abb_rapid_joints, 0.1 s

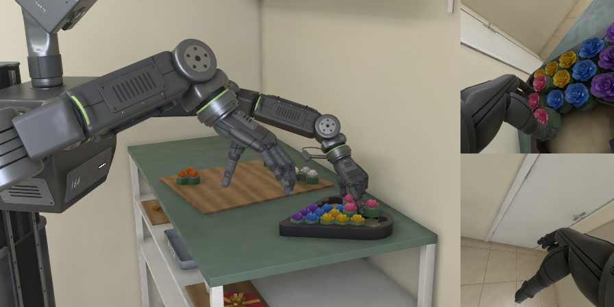R joints 113 57 -91 112 -102 81 -124, 524 -218 308, 0 0 -100, 100 0 0, 81, tips 13 -10 103, 18 89 104, 3 89 105, -11 90 102, -24 88 86. L joints 84 50 -104 52 131 -46 -76, 644 380 50, 16 12 -98, -56 83 1, 46, tips 13 1 105, 13 -78 107, 5 -38 53, -8 -34 48, -18 -34 43. Torso joints 682. Base. Camera 699 -1039 603, -24 93 -28, 97 24 -4
T_ROB_R: MoveAbsJ [113.2,57.2,-91.2,112.0,-101.9,81.0,-124.2], vmax, fine, tool0;
T_ROB_R: g_MoveTo 80.6;
T_ROB_R: Set_thumb [12.5,-10.3,103.3];
T_ROB_R: Set_index [17.7,89.0,104.3];
T_ROB_R: Set_middle [3.3,89.5,105.3];
T_ROB_R: Set_ring [-10.5,89.9,102.2];
T_ROB_R: Set_little [-23.7,87.8,85.8];
T_ROB_L: MoveAbsJ [83.6,49.6,-103.6,52.3,130.6,-46.2,-75.6], vmax, fine, tool0;
T_ROB_L: g_MoveTo 45.6;
T_ROB_L: Set_thumb [12.7,0.5,105.2];
T_ROB_L: Set_index [12.6,-77.7,106.7];
T_ROB_L: Set_middle [5.4,-37.5,52.5];
T_ROB_L: Set_ring [-8.4,-34.4,47.8];
T_ROB_L: Set_little [-18.2,-34.1,43.4];
Set_torso [681.7];
Set_base [0.0,0.0,0.0];

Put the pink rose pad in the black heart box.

T_ROB_L: MoveAbsJ [82.9,49.5,-103.4,52.2,130.7,-45.8,-75.9], vmax, fine, tool0;
T_ROB_L: g_MoveTo 31.0;
T_ROB_L: Set_thumb [13.4,-16.5,105.8];
T_ROB_L: Set_index [13.4,-64.7,108.3];
T_ROB_L: Set_middle [5.4,-37.6,52.4];
T_ROB_L: Set_ring [-8.5,-34.1,48.3];
T_ROB_L: Set_little [-17.9,-34.2,43.4];
